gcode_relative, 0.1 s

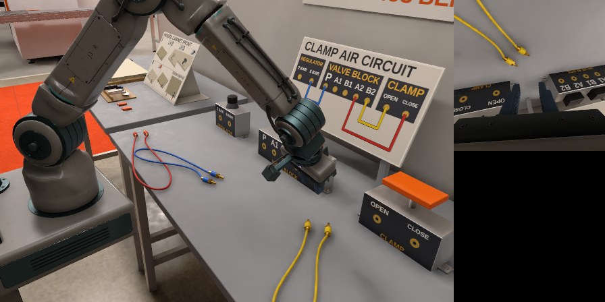R 496 -364 151, 49 16 -86, 3 98 20, 31. Base. Camera -94 -787 599, 56 69 -46, 78 -63 -1

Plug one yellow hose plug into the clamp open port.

G91 G1 X2.2 Y-4.0 Z-9.3 A-1.7 B0.8 C3.8 S31.1
